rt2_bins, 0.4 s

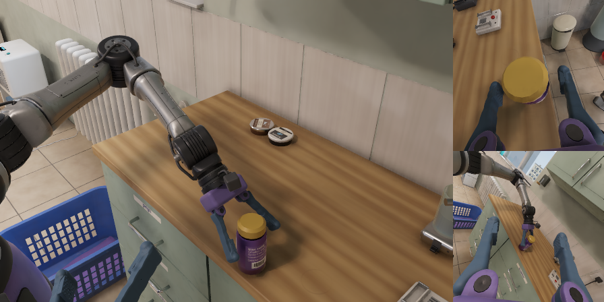R 372 -74 1152, 0 100 -7, 91 3 42, 100. L 536 199 929, 56 -49 -66, -66 -75 0, 100. Camera 537 -393 1535, -7 82 -56, 100 7 -2

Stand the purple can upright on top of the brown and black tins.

0 128 128 128 128 128 128 0 128 128 127 128 128 128 102
